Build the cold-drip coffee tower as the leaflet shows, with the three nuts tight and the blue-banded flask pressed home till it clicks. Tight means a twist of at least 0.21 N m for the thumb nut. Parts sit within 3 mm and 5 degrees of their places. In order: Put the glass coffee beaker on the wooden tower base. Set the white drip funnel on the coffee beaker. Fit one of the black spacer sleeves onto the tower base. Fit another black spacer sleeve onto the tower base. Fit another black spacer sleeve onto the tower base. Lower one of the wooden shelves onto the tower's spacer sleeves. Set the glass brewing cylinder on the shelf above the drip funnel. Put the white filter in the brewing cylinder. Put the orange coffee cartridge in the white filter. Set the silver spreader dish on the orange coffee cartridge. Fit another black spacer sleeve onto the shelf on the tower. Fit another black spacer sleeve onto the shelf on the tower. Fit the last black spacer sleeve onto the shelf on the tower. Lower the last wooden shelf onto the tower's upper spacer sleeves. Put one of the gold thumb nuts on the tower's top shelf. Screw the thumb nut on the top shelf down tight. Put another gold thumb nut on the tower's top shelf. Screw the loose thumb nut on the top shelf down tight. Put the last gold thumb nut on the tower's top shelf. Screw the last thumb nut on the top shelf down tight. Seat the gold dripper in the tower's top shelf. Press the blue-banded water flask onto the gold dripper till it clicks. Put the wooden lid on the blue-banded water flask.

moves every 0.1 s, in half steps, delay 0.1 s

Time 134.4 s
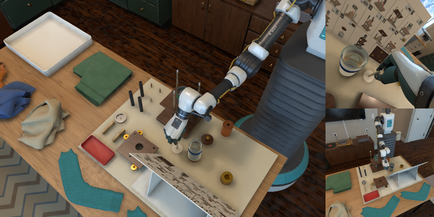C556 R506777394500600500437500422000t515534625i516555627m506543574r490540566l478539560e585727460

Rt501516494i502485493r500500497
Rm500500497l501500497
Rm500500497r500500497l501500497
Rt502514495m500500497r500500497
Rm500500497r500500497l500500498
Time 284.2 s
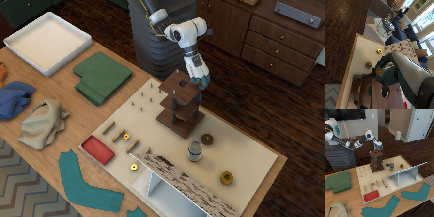C556 R531728436501600500544500410018t510531624i525562625m507566625r490542556l478541551e496726518

hold
hold
hold
Rt505519493i497491497m499490496
Rt501505499i499498499m500498499
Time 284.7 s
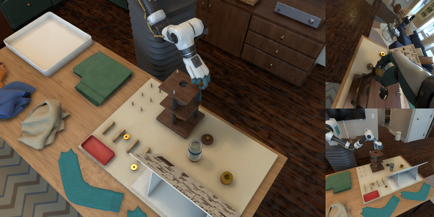C556 R531728436501600500559500419018t513531624i525563625m506565625r490543556l478541551e493726515

Rt500498500i500502500m500501500
Rt500497500i501503500m501504500
Rt501493500i500506500m500506500r500499501l500500501
Rt502493500i499506500m500506500r500498504
Rt502495500m500502500r500499503l501498505
Ri499501500r500498506l500499503
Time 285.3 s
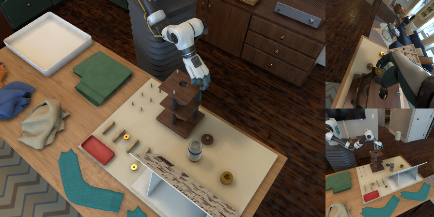C556 R530728436501600501559500419032t514524624i525570625m506572625r490542557l478541552e493726515

Rr500500504l501497504
Rm500499500r500500503l501498503
Rt500501500r500500502l501499503
Rr500500502
Rr500500502
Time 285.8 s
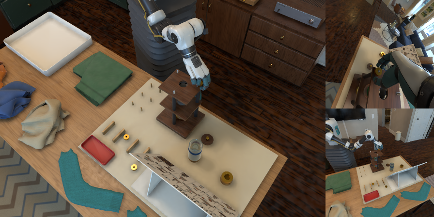C556 R530728436501600501559500419033t515523624i524571625m506571625r490541564l479538558e493726515

Rr500500502l500500501
R504502502
Rt500503500i499496500m500495500r500499501
R504502502
Rt500503500i500496500m500495500l501501501
Rt500503500i500496500m500495500
